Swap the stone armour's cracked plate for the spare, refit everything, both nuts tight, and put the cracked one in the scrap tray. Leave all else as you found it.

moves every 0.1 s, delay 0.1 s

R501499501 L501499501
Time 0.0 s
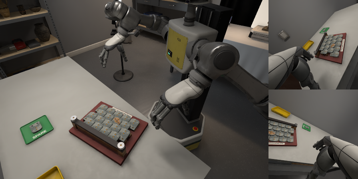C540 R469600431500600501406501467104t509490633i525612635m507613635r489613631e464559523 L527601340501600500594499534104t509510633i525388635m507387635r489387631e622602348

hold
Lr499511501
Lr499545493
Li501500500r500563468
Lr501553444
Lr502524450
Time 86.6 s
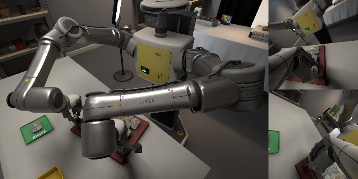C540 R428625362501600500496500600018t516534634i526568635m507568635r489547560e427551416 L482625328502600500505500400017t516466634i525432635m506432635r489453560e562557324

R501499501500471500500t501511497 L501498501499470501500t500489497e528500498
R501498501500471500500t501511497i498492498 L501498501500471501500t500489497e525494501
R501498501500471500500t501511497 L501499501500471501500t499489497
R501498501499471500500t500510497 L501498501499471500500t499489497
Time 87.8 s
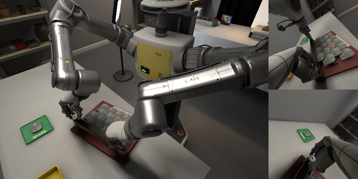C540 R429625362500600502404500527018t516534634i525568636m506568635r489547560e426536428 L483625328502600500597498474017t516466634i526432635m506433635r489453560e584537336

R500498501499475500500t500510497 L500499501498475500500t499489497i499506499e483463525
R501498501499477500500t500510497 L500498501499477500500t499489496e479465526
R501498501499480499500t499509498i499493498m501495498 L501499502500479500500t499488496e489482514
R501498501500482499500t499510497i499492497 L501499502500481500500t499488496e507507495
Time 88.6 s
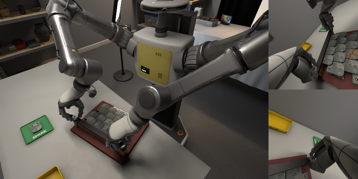C540 R430625362500600503407501463019t516533634i525568635m506568635r489547560e417534441 L484625329502600500593498538017t516465634i526432636m506432635r489453560e585534338

R500498502500471499500t499511497 L500499501500471501500t498489497e492516488
R500498501500471499500t499511497m500495498 L501498501500470500500t499489497
R500498501499471499500t499511497 L501498502500470499500t499489497
R500498502499471499500t499509497i500494498 L500498502499471499500t498489497
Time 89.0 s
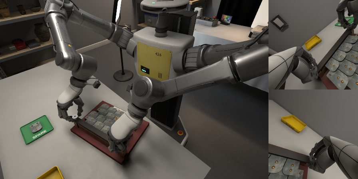C540 R430625362499600503430501429018t516533634i525568635m507568635r489547560e409536451 L484625329501600501569498572017t516466634i526432636m506432635r489453560e581536335

R500498502499471500500t499507498i500495498m500497499e482513522 L500499502499471500500t498489497
R501498502500471500500t499507498e483514520 L500498501499471500500t498489497
R501498502500471499500t499509498e482519519 L500498501499471499500t498489497
R500498502500471498500t499510497i499494498m500495498 L500499501500471499500t498489497
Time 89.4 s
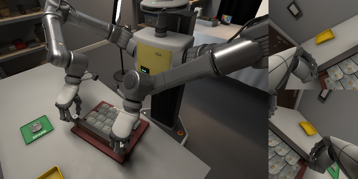C540 R430625362498600502465501406019t516533634i526568635m507568635r489547560e402542460 L483625329501600501534499594017t516466634i526432636m506433635r489453560e569532337

R500498502500473499500t499511497i499493498 L500498502500472499500t498488497e465490511
R501498501499482499500t499511497 L500498502500481499500t498488497
R501497501t499510497i498492498 L500497502499492499500t498488496
R502496500t499508498i498493499 Lt498489496
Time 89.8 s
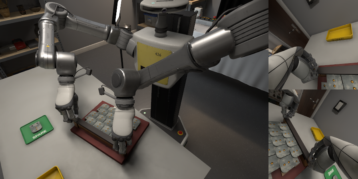C540 R430625363499600501496501400018t516534634i526568635m507568635r489547560e397549464 L483625329501600501502499600017t516465634i526432636m506432635r489453560e560529340

R502496500500500500500t499506499i499494499m500497499 L501497501t498489496i499506498m500506497
Rt499508498 Lt498489497
Rt499510497m500497499 Lt498489497
Rt499512497i499494498m500496499 Lt498489497
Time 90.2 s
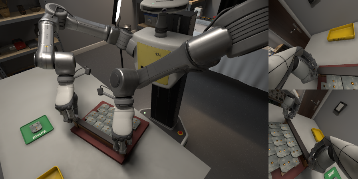C540 R430625362499600501497501400018t516533634i526568635m507567635r489547560e397549464 L483624329502600501502499600017t516466634i526432635m506432635r489453560e560529341

Rt499512496m500496498 Lt498489497
Rt499510497i499495498 Lt498491497i499505498m500505498
Rt500504499i500498499m500499499 Lt499497499i500502499m500502499
Rt500499500i500501500m500501500 Lt500501500i500499500m500499500
hold
Rt500499500i500501500m500501500 Lt500501500i500499500m500499500
Rt500499500i500501500m500501500 Lt500501500i500499500
Rt500497500i500503500m500503500 L500499501t500503500i500497500m500498500
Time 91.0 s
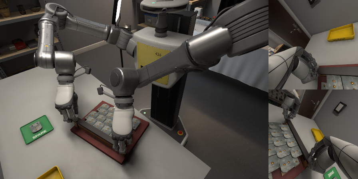C540 R430624362499600501496501400022t515531634i526569636m507569635r489547560e397549464 L483624329502600500502499600021t516467634i526430635m506430635r489453560e560529341

Rt499495500i500506500m500506500r500499503 Lt499506500i499494500m500494500r500501503
Rm500505500r500498506 Li499495500m500493500r500501505
Rr501497507 Lm501496500r500501506
Ri499501500r501498507 Lm501500500r500501506
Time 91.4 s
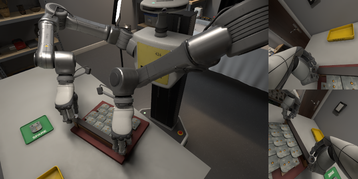C540 R430624362499600501496501400032t515526634i526575636m507575635r489544566e397549464 L483624330502600500502499600032t515473634i525425636m506423635r489454565e560529341

Lr500502505
Rr500500503 Lr500502504
Li500501500
hold
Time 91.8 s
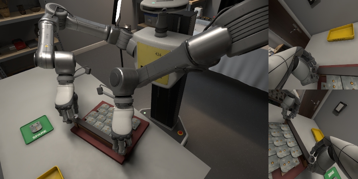C540 R430624362499600501497501400033t515526634i525575636m507575635r489543571e397549464 L483624330502600501502499600032t515473634i525425636m507425635r489456571e560529341

R501499501500502500500 L501499501500502500500r500500501
R501499501500515500500 L501499501500515500500
R502499501500530500500 L502500500501530501500
R503498500500539501500 L503500500501539501500e542516486
R503498499500542501500 L504500499501542501500e543516488
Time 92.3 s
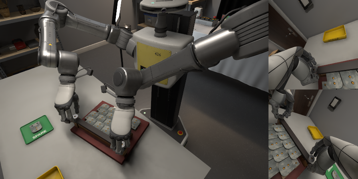C540 R430624363500600501469501405033t515526634i525575636m507575635r489543571e403540459 L483624330502600501530499596032t515473634i525426636m507425635r489456571e571533337

R501499500500543501500 L502500500501543501500e541516491
R500500500501542501500 L501499500501542501500
R500500500501542502500e531489461 L500499500501542501500
R500500501501542502500e530493461 L501499500501542501500e524513496
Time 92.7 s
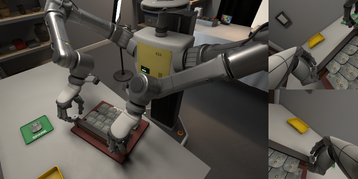C540 R430624362501600502421502439033t515526634i525575636m507575635r489543571e414533446 L483624329503600500578498562032t515473634i525426636m507425635r489456571e585538335

R501499501501540502500e527498464 L501499500501540501500e515509497
R501500501501538501500e523503467 L501499500501538501500e507508497
R500500501500537501500 L499499500500536501500e502514492
R500499501500537501500 L499499501500536500500e500528484
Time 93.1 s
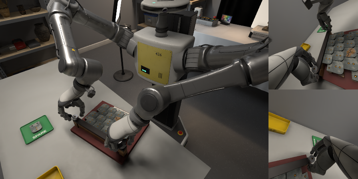C540 R430625362501600502400501490033t515526634i525575636m507575635r489543571e424533433 L484625328502600500599498510032t515473634i525426636m507425635r489456571e590542333

R500499500500537500500 L499499501501537500500e496534481
R500500500501539500500 L500499501502539500500
R500500501501541500500 L499498502501541500500
R500500501501542500500 L499498503501542500500
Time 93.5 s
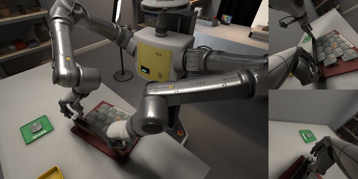C540 R429624361501600501410501543033t515526634i525575636m507575635r489543571e429538424 L484624327501600499591498458032t515473634i525426636m507425635r489456571e587555326

R499500502500542500500 L499499503501543499500e465523487
R499501502500541500500 L499500501501542499500e460519490
R499500502500541500500 L498499501501542499500e457517492
R500500501500541500500 L499499502501542499500e456515494
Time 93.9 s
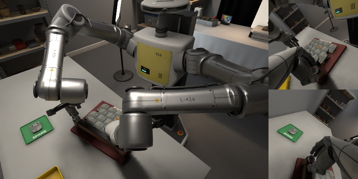C540 R429625362501600500450500587033t515526634i525575636m507575635r489543571e429546418 L483625327500600499551499414032t515473634i525426636m507425635r489456571e574563322

R500500501500542500500 L499499502500542498500e455513497
R499500501500542500500 L499500502500542498500e455512500
R499500502500541500500 L499500502500542498500e456511502
R499500502500541500500 L500500502499542499500e458504505
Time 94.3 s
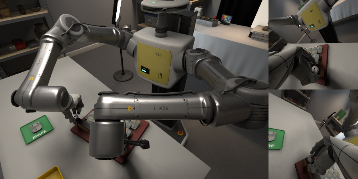C540 R428625362500600500508500600033t515526634i525575636m507575635r489543571e425554417 L482624328499600500493500400032t515473634i525426636m507425635r489456571e559567321

R499500502499541500500 L500500502499542499500e461502507
R499500503499542499500 L500499502499542498500e464503507
R499499503499542499500 L499499502499542498500e467494510
R499500502499542499500 L499499502499542499500e470479515
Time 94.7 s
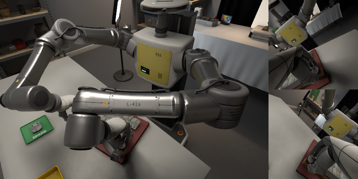C540 R429625363500600500563500578033t515526634i525575636m507575635r489543571e417556422 L482625328499600501438500421032t515473634i525426636m507425635r489456571e546566324

R500500502499535500500 L500499502499536499500e476474516
R500499503499520499500 L501498501498521499500e485484511
hold
hold
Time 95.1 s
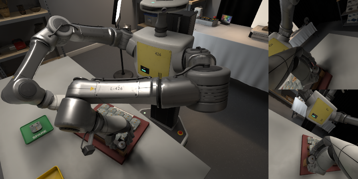C540 R428625364500600500588500547033t515526634i525575636m507575635r489543571e412555429 L481625329500600501412500452032t515473634i525426636m507425635r489456571e541559328

R501499499500500500500
hold
R501499502
R501500502t500503500i500497500m500498500 Lt500498500i500503500m500503500
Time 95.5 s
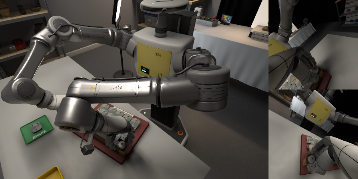C540 R428625363500600500588500547033t515526634i525575636m507575635r489543571e412555429 L482625328500600500412500452032t515473634i525426636m507425635r489456571e541559328

R501500502t501505500i500495500m500494500 Lt501496500i500505500m500505500
Ri500495500m500495500 L501500501i500505500m500505500
Rt501504500i500494500m500495500 Lt501496500i500505500m500505500
Rt501504500i500495500m500495500 Lt501497500i500505500m500505500
